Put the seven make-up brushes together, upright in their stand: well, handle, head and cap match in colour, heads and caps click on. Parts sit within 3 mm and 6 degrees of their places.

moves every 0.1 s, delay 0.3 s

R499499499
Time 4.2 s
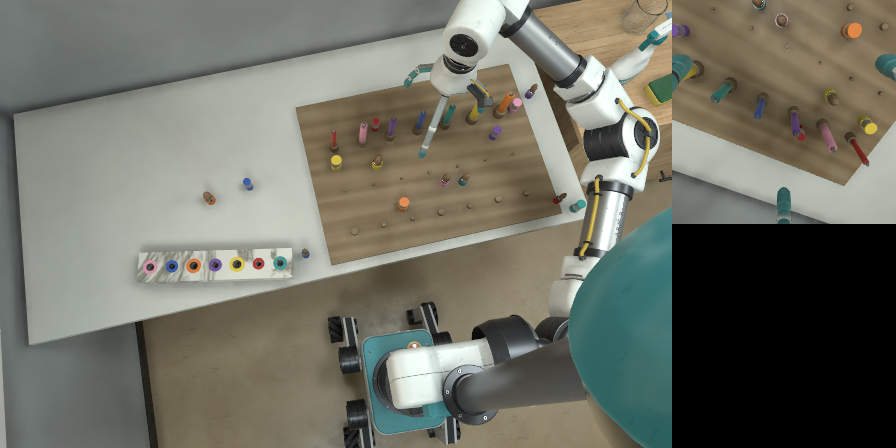C575 R558745373501600497401500486175t500404700i583548700m417548700e629708340

hold
R499500499e502500499
Re502498498
Re503496496
Re503494495
Re504492494
Re504491494
Re504489494
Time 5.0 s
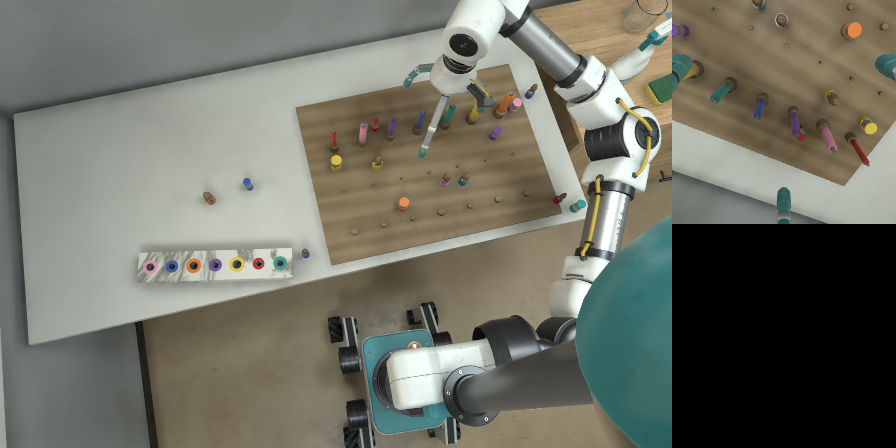C575 R558745373501600497401500486175t500404700i583548700m417548700e629707339

Re504489494
Re504488494
Re504489494
Re504488494
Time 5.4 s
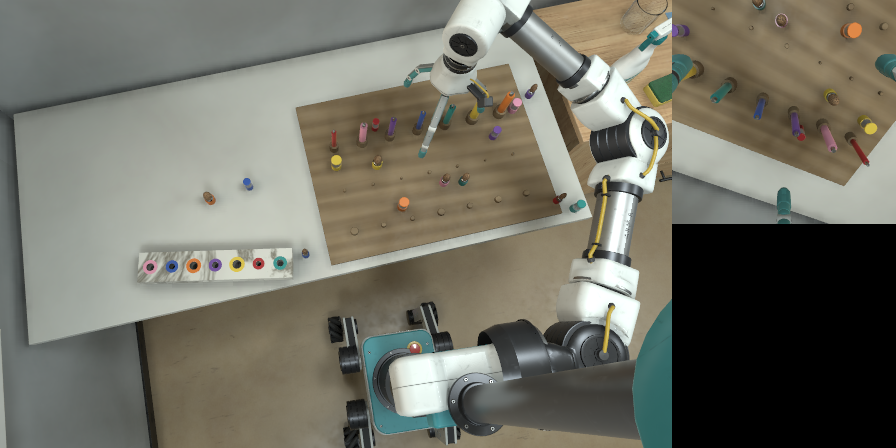C575 R558745373501600497401500486175t500404700i583548700m417548700e630703337

Re504488494
Re504487494
Re504487494
Re504486494
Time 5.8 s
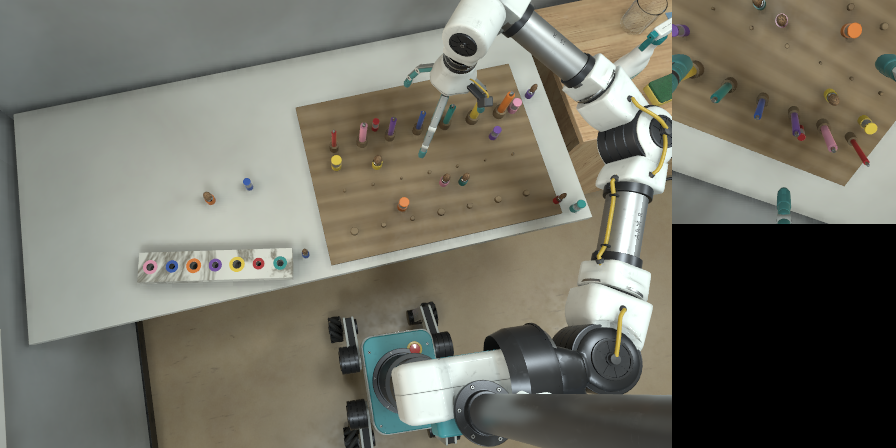C575 R558745373501600497401500486175t500404700i583548700m417548700e631698335

R499499498e503486495
Re503488496
Re503491497
R499498499e503495497
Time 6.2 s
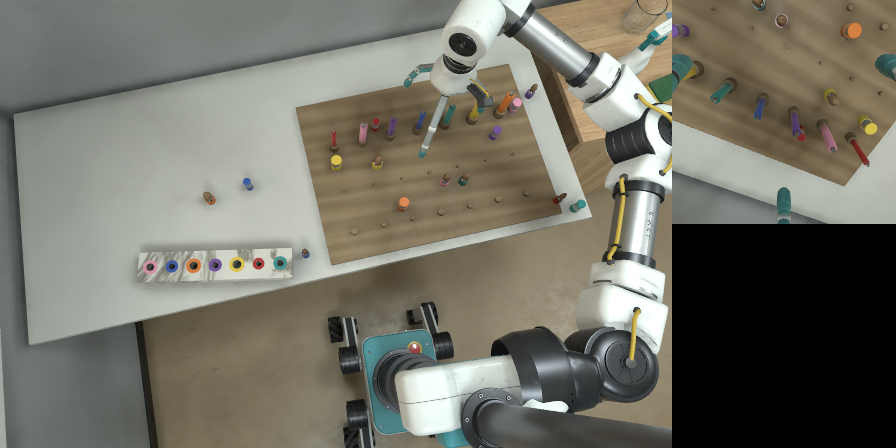C575 R558745373501600497401500486175t500404700i583548700m417548700e632693333

hold
hold
hold
hold
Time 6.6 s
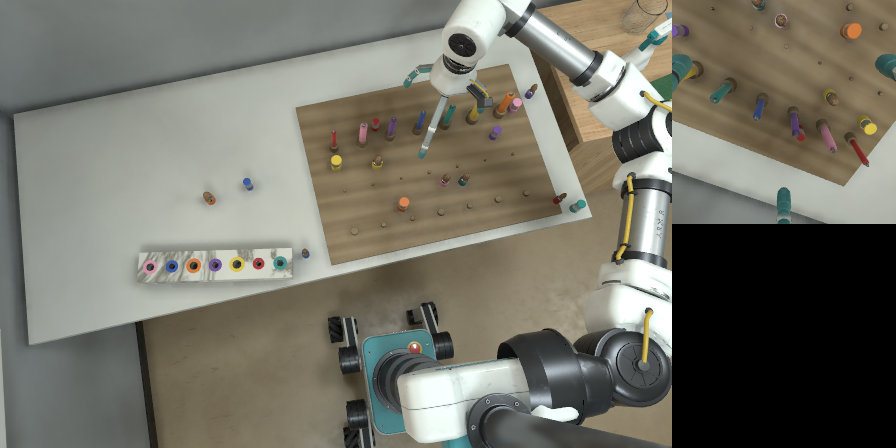C575 R558745373501600497401500486175t500404700i583548700m417548700e632691332

R500498499
R501498499 B500500501
R504498498 B501501502
R506498498500501500500 B501502504
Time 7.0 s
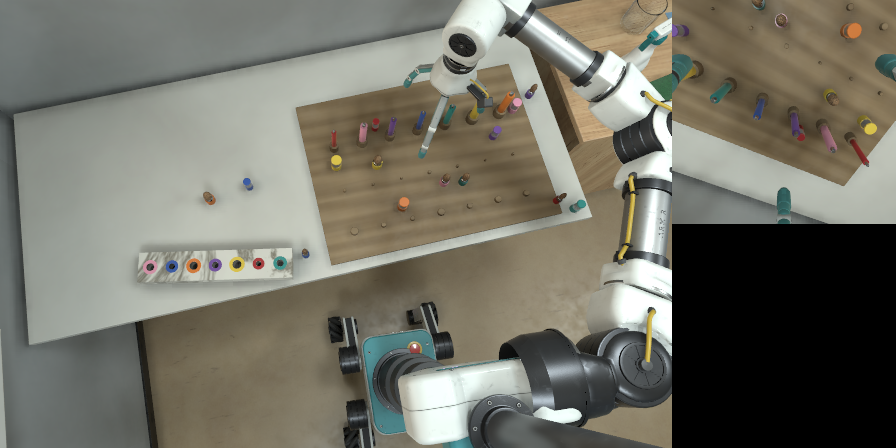C575 R558745373501600497401500486175t500404700i583548700m417548700e632691332

R509499498500502500500 B501503506
R512499497 B502504508
R515498496500502500500 B502505510
R519499497500503500500 B502505511
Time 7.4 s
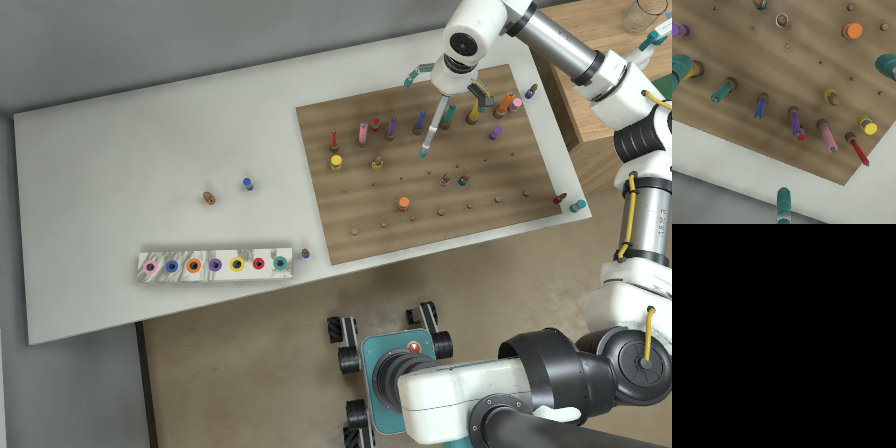C575 R558745373501600497401500486175t500404700i583548700m417548700e632691332

R521499496500503500500 B503506513
R525498495500504499500 B504507514
R527499496500504499500 B503508516
R530499495500504499500 B503508517
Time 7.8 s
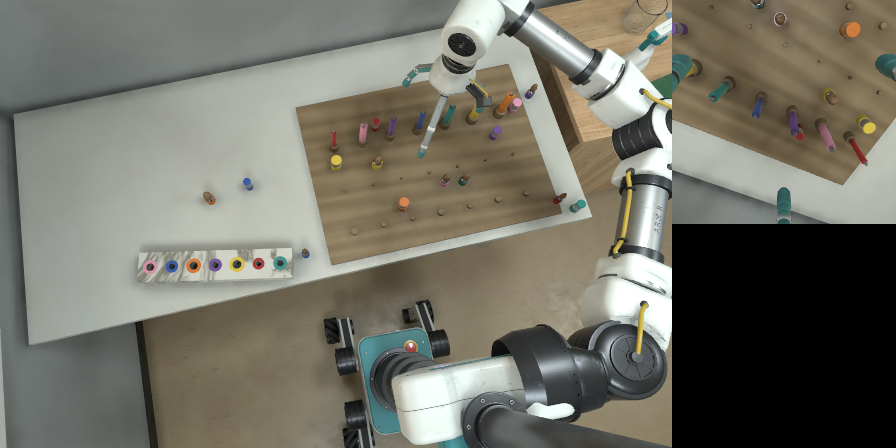C575 R557745373500600497401500486175t500404700i583548700m417548700e632691334

R532498494500504500500 B504509519
R535498495500505500500 B505509520
R537499495500505500500 B505510521
R539499494500505500500 B505510521
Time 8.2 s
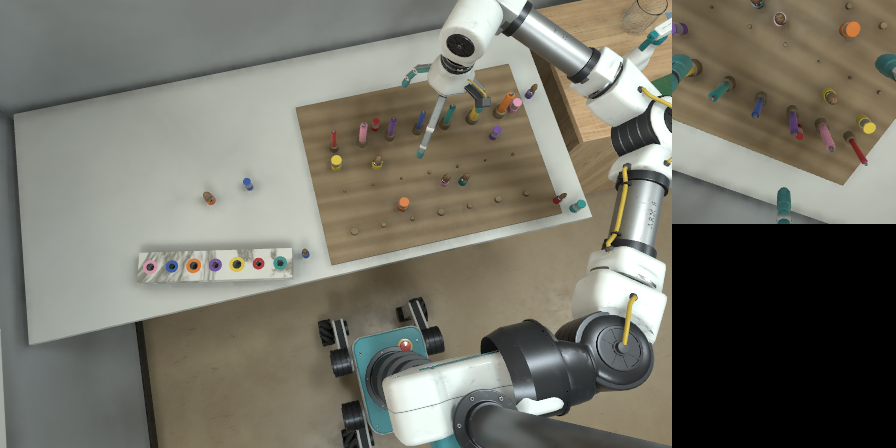C575 R557745372501600497401500486175t500404700i583548700m417548700e632691335

R540498493500505500500 B505511522
R541498493500506500500 B505511524
R542499494500506499500 B505511525
R543499493500506499500 B505511525
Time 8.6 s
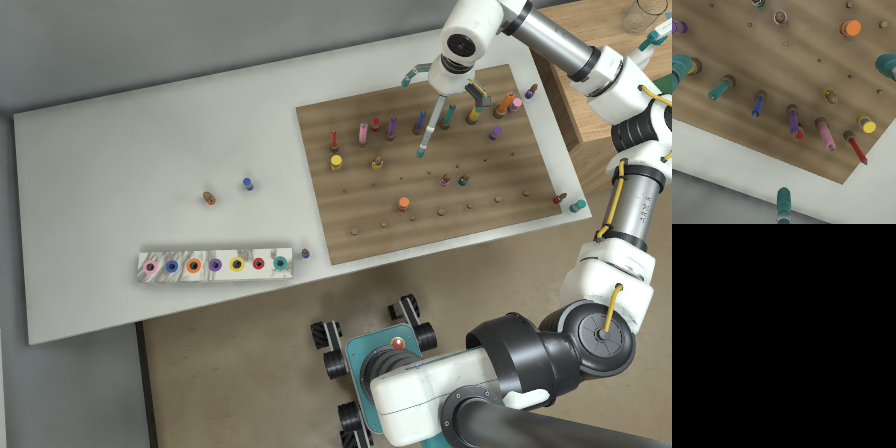C575 R557745373500600498401500486175t500404700i583548700m417548700e633692336

R545499493500506499500 B505512525
R546498493500506500500 B505512525
R546498493499506500500 B505512525
R545498493499506500500 B506512525
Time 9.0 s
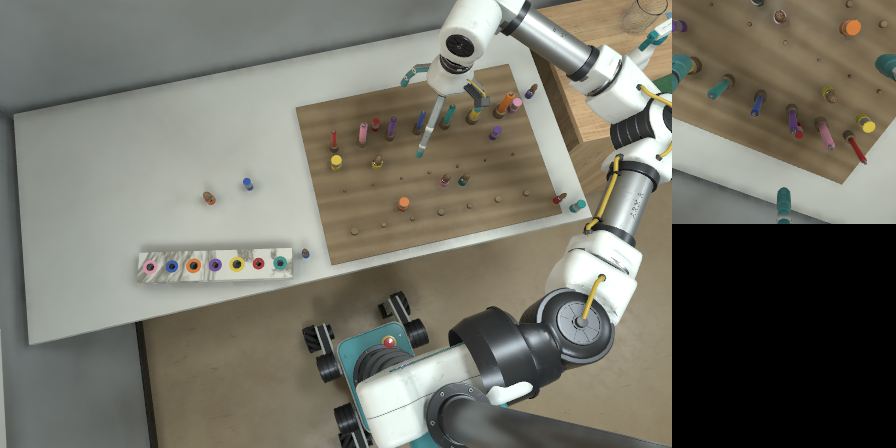C575 R557745373501600498401500486175t500404700i583548700m417548700e632692336

R546499493499506499500 B506512525
R545499493500507499500 B505512525
R544499493500507500500 B505512525
R544498492500506500500 B505512525
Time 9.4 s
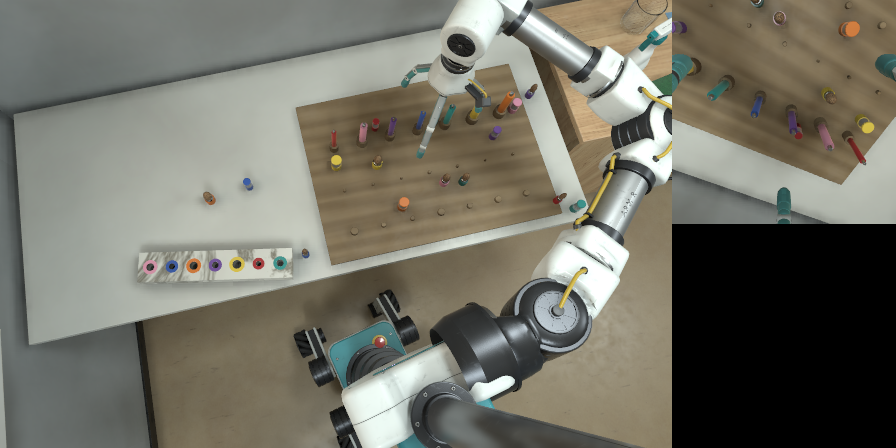C575 R557745373500600497401500485175t500404700i583548700m417548700e632691335

R542499493500506500500 B505511524
R541499494500505499500 B505510523
R540498494500505500500 B505510522
R539499494500505500500 B505510521
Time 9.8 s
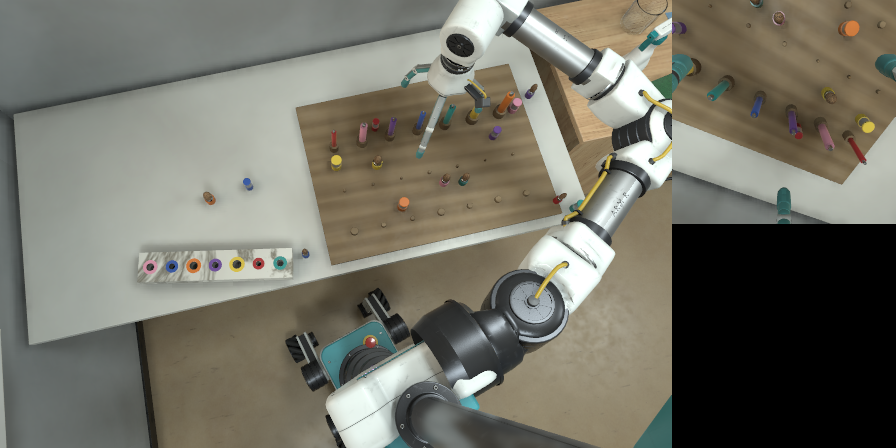C575 R557745373500600497401500486175t500404700i583548700m417548700e631689332

R536499494500505500500 B504510520
R533498494500505500500 B504509518
R531498495500505499500 B504508517
R530498495500504499500 B504507516
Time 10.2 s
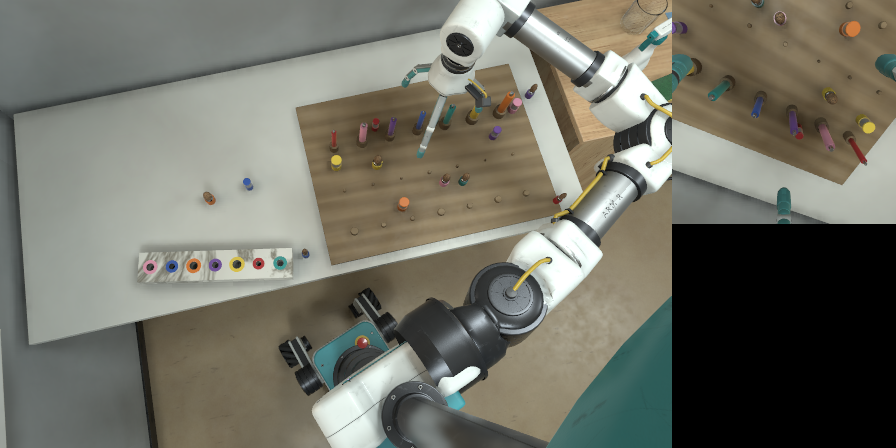C575 R557745373500600497401500486175t500404700i583548700m417548700e630687328

R527499496500503500500 B503507515
R525499496500503500500 B502506513
R521498496500503500500 B502505512
R518498496500503500500 B502505510
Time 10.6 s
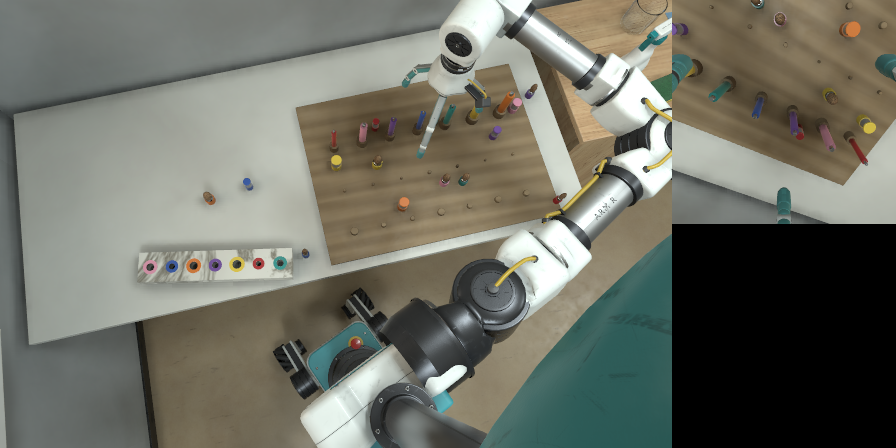C575 R557745373501600497401501486175t500404700i583548700m417548700e629685325

R515499497 B502504508
R512499497500502500500 B502503506
R509499497 B501502505
R506499498
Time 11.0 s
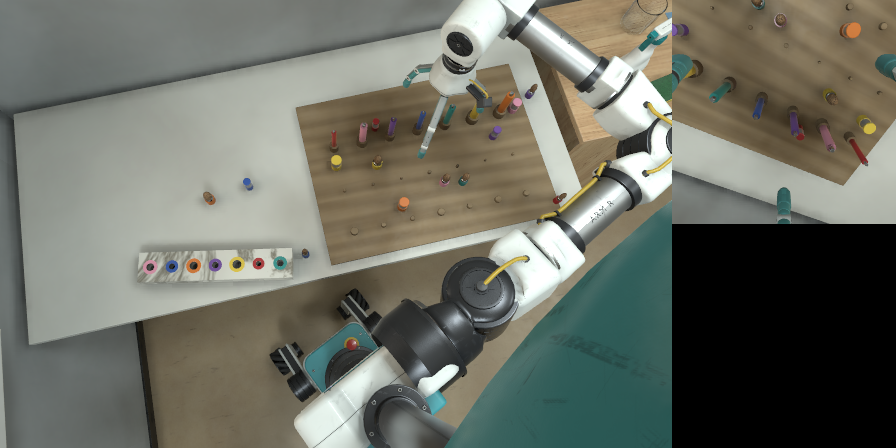C575 R558745372501600497401500486175t500404700i583548700m417548700e628683322

hold
hold
hold
hold
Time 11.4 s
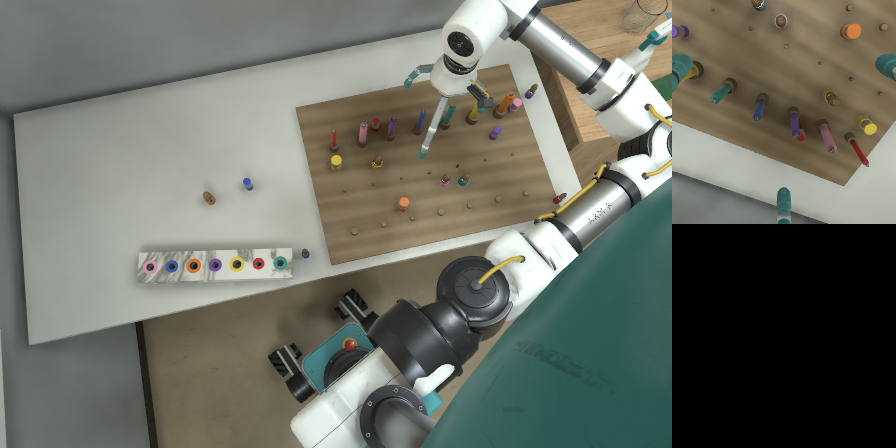C575 R559745372501600497401500487175t500404700i583548700m417548700e628682321

hold
R498499499500497500500t500503500i497499500m503499500
R495499499500494500500t500509500i492496500m508496500
R492500499500490500500t500512500i490494500m510494500
R489501499500487500500t500511500i491494500m509494500
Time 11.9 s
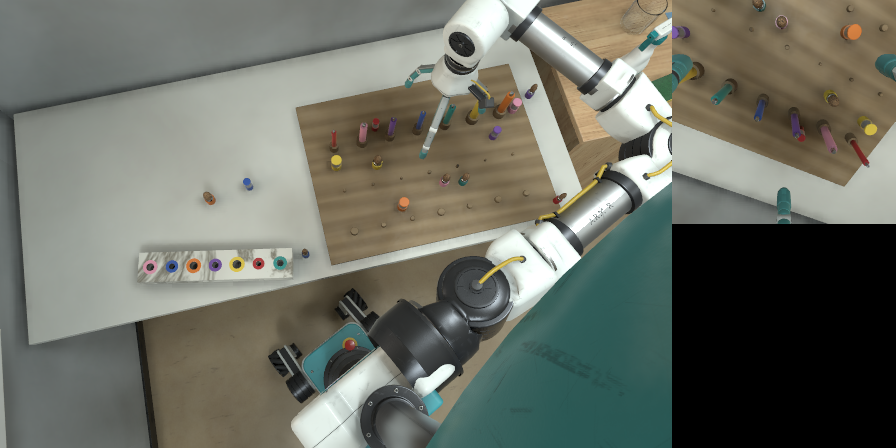C575 R559745372501600497401500486175t500404700i583548700m417548700e628682321

R486501499500483500500t500511500i491494500m509494500
R484502499500480500500t500511500i491495500m509495500
R482503500501478500500t500511500i490495500m510495500
R482503500501477500500t500511500i490495500m510495500
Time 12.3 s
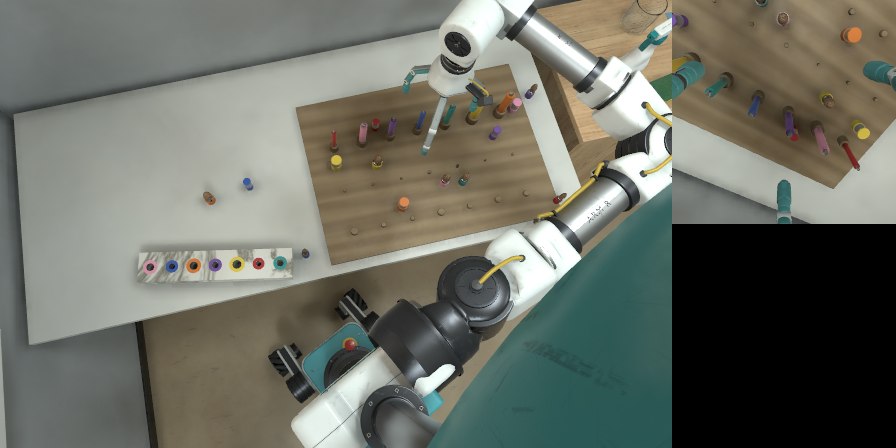C575 R556746373501600497403500475151t500418700i571541700m429541700e626683324

R482503500500477500500t500511500i490494500m510494500
R483502500500477500500t500511500i491494500m509494500
R483503501500477500500t500511500i490494500m510494500
R483502501501477500500t500511500i490494500m510494500
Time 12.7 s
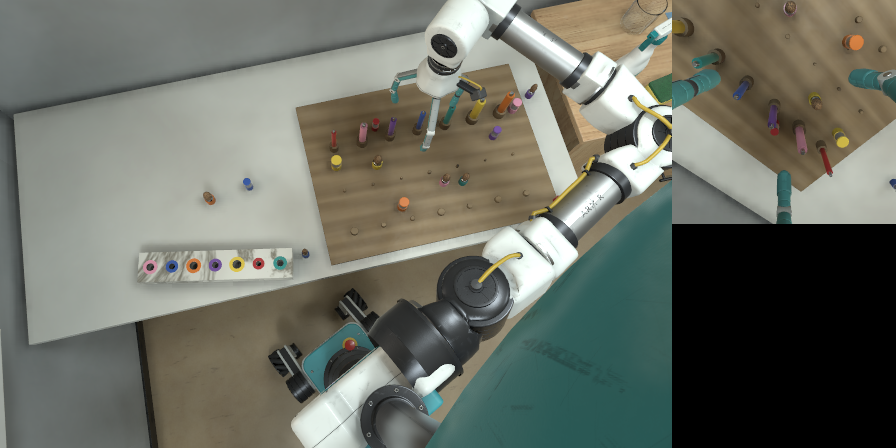C575 R550747374502600498413500450123t500433700i559534700m441534700e623685328

R483502500500477500500t500511500i490494500m510494500
R483501500500477500500t500512500i490494500m510494500
R482501500500476500500t500512500i490494500m510494500
R482501500500476500500t500512500i489494500m511494500
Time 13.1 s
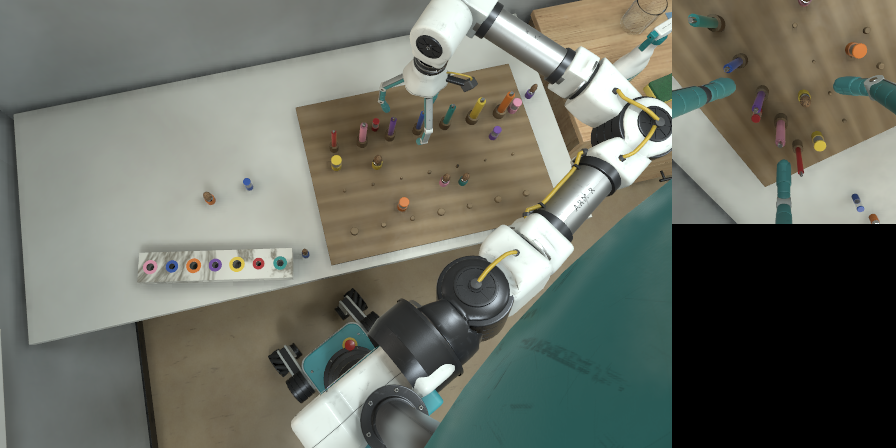C575 R543748376502600498430501429093t500447700i546527700m454527700e619687333

R481502499501477500500t500511500i489494500m511494500
R482502499501477500500t500505499i494497499m506497499
R482503499501477500500t500517496i480489495m520488495
R483503500500478500500t500501500i498499500m502499500
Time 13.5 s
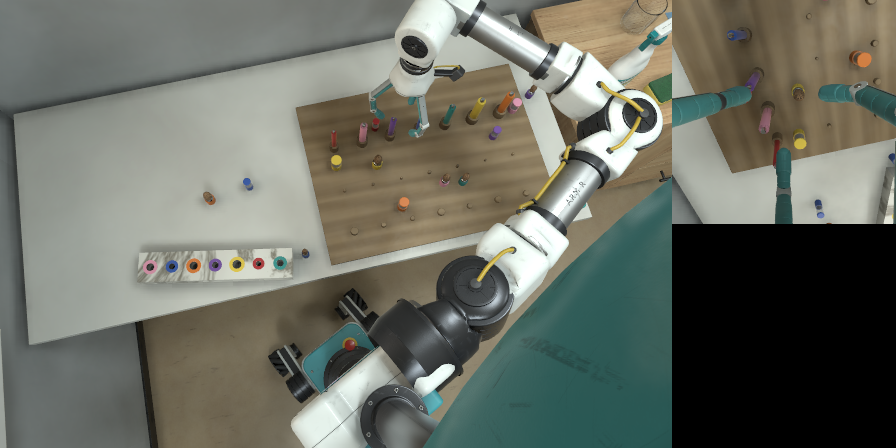C575 R536749377503600499453500412063t500463700i533519700m467519700e614689337

R487502500500485500500t500511498i487492497m513493497
R493500499500492501500t500493502i508504502m492505502
hold
hold
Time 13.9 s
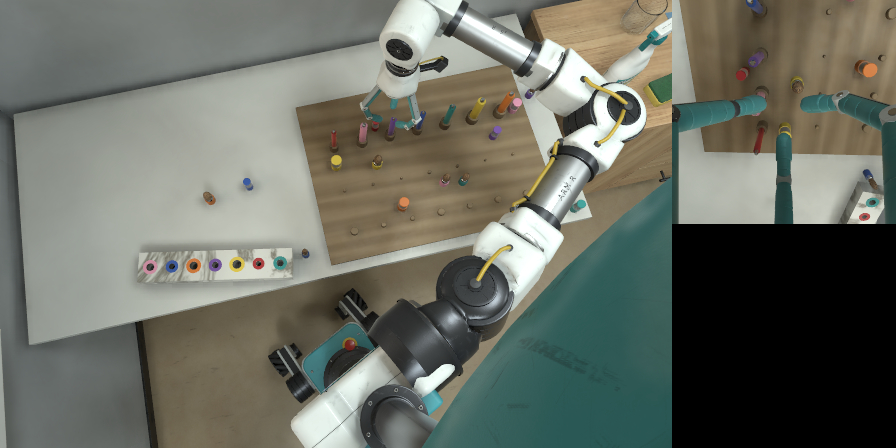C575 R530751378503600500478501403038t500473698i521512698m479512698e610690341

R500499498500500500500i503502501
R498499499500499500500
R494500499500492500500
R488501499500485500500
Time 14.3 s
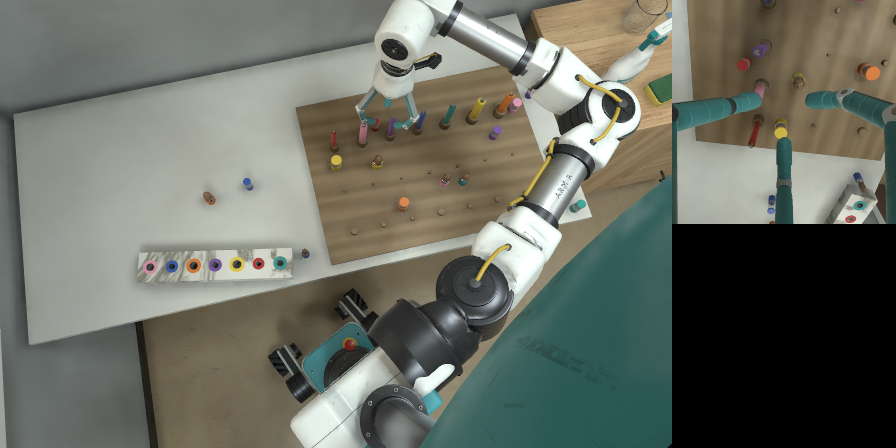C575 R529751378502600500482501402049t500469699i527515699m473515699e610690341

R484501499500479500500e489501508
R482501500500477500500
R482501500501477500500
R482502500501477500500
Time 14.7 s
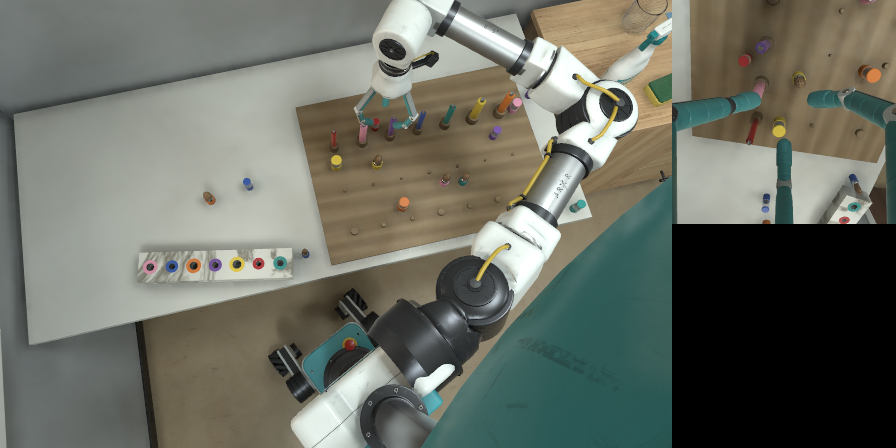C575 R526751378502600500493500400049t500469699i527516700m473516699e607691343

R482503500501477500500
R482503500500477500500
R483503500500477500500
R483503500500477500500
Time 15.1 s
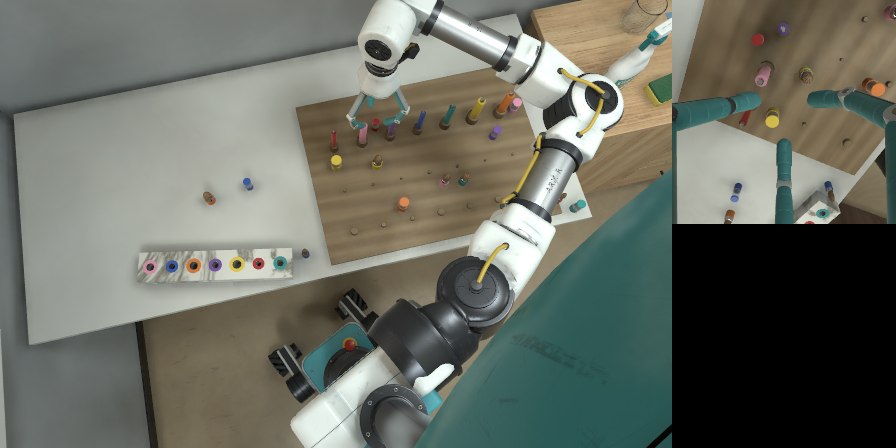C575 R519752378502600501520501402049t500469699i527516700m473516699e602692346

R483503500500477500500
R482502500500477500500
R482502500501477500500
R482502499501476500500
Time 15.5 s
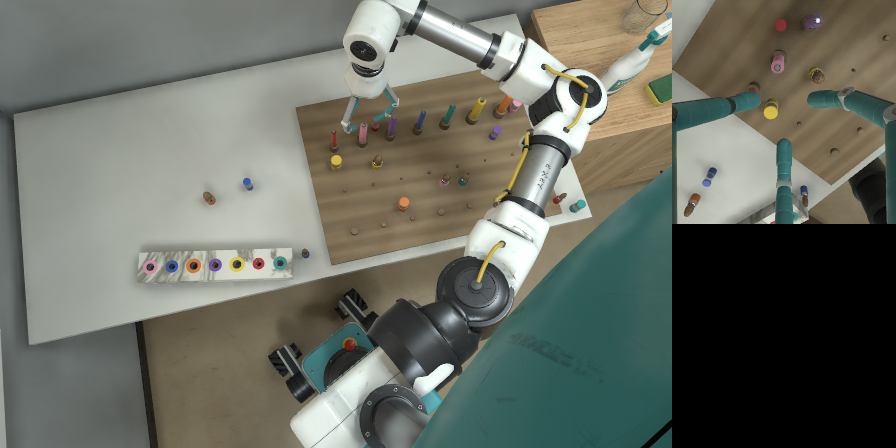C575 R512754379502600501546500411049t500469699i527516700m473516699e597694349

R482502499501476500500
R482502500500477500500
R484502501500480500500
R486502501500483501500
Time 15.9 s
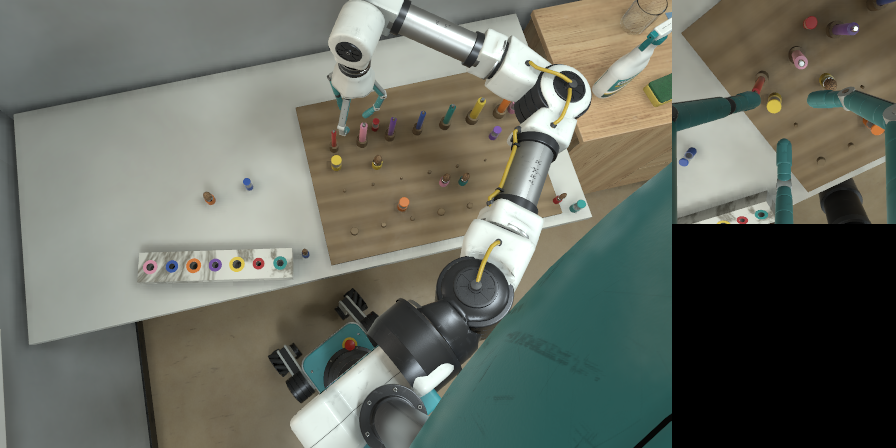C575 R506755378502600502569500428049t500469699i527516700m473516699e591695352

R490501500500486501500
R493501499500490500500
R496500498500494500500
hold
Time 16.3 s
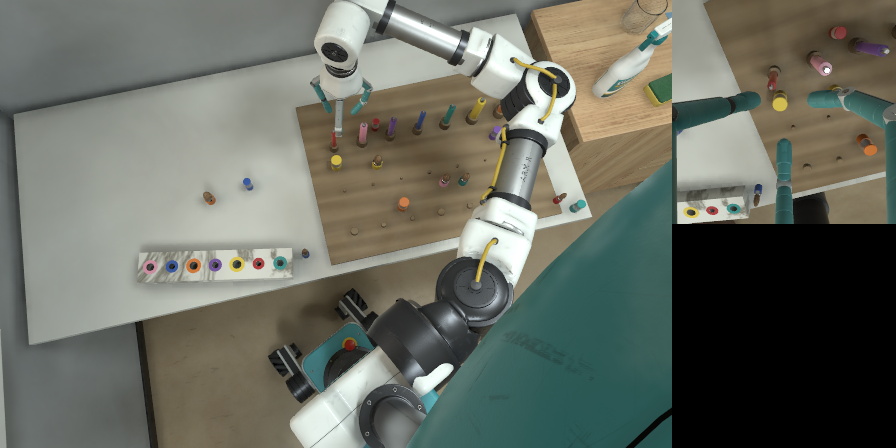C575 R500756379501600502584500446049t500469699i527516700m473516699e587696354

hold
hold
hold
hold
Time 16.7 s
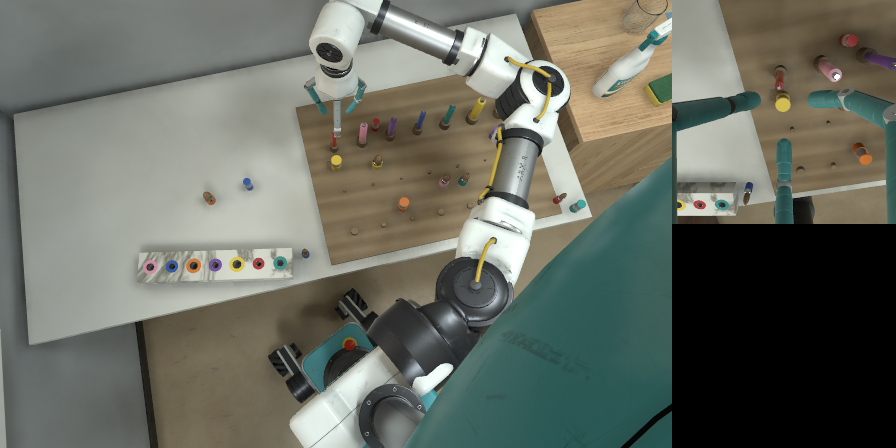C575 R498757378501600502588500452049t500469699i527516700m473516699e586696354

hold
R500498498
R499497498
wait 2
R500498498
hold
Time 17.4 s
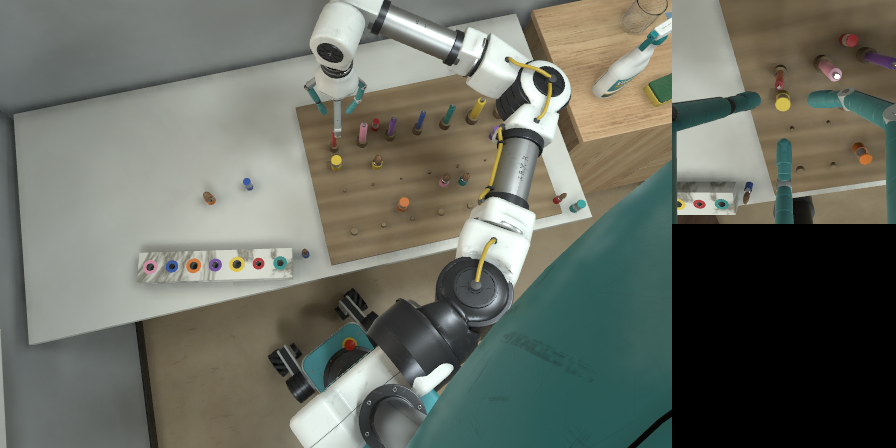C575 R498757378501600502588500452049t500469699i527516700m473516699e586696354

hold
R499503498t500505500i496498500m504498500
R498508499m508495500
R497515500t500505500i496498500m503498500
R497521501t500505500i496497500m503498500
R497528501i496497500m502499500
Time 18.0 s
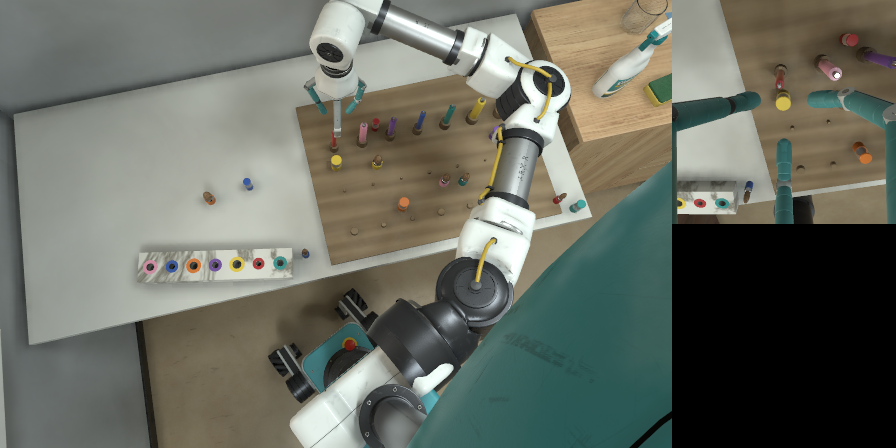C575 R498757378501600502588500452045t500472699i525515700m475515699e586697354

R497535500t500503499i495497499m505497499e501508498
R496538500t500513496i483491494m517490495
R497538500t500501500i498499500m501499500
R498534501t500508499i491495498m508495498
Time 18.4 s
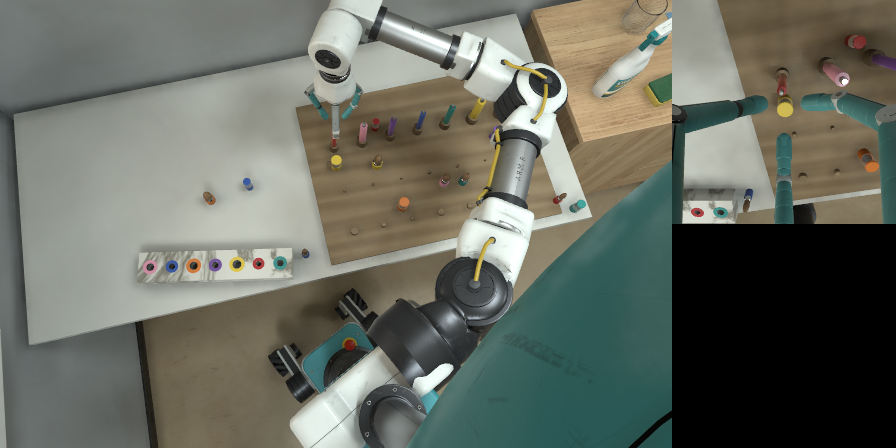C575 R497765379501600502588500452033t500477699i520511699m480512699e585699354

R500529500t500493502i509505503m491505503
R501522499
R501516498
R501509499t500498501
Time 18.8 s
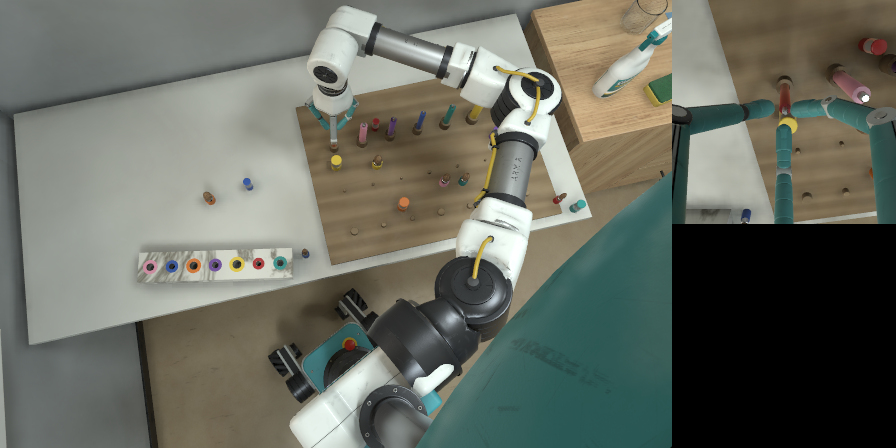C575 R497778380501600502588500452014t500485698i511506697m489506697e585703354

hold
hold
hold
hold
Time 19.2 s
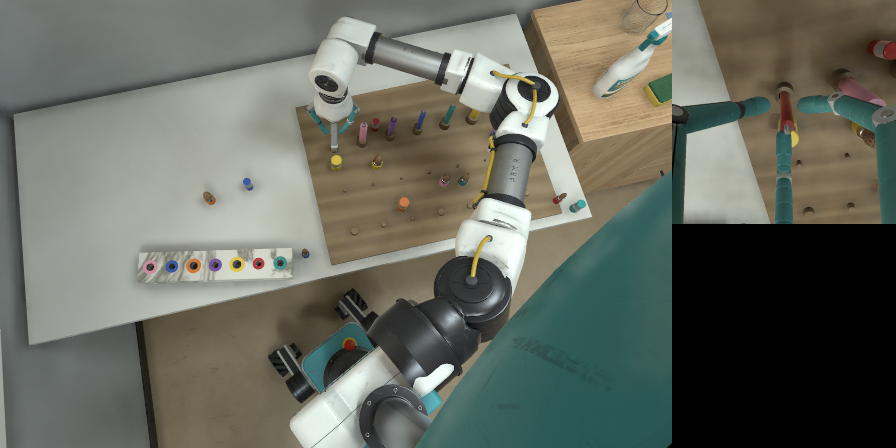C575 R497784380501600502588500452030t500478699i519511699m482510699e585704353

hold
hold
hold
Rt500504500i498499501m502499501
